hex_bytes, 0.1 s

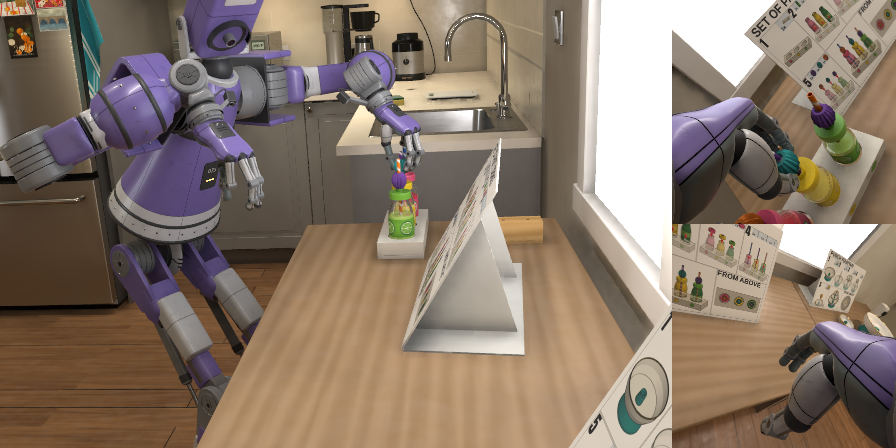R -190 322 1292, 0 100 1, 65 1 -76, 67, tips 15 6 125, 24 88 126, 7 88 125, -10 40 66. L 123 367 1685, 0 100 1, -79 0 62, 25, tips 15 -27 124, 24 -66 126, 6 -68 125, -10 -43 56. Base. Camera 548, -2 28 96, 100 6 0

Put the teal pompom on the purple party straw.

8008008008008008004DA800800800800800800800800800800800800807806821800800800E57800800800800800800800800800800800800800800800
